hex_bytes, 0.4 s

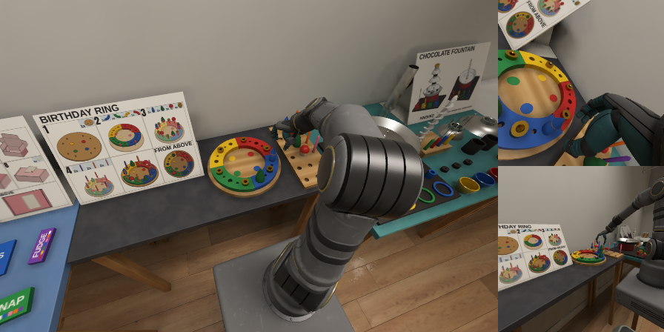R 110 496 508, 0 100 2, -56 -2 83, 41, tips 13 13 105, 18 66 105, 3 67 106. Base. Camera 617, 0 78 63, 100 0 0

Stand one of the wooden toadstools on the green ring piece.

6F77DB7FE80C7F8B6F7357FF7E9800800818800800800800800800800
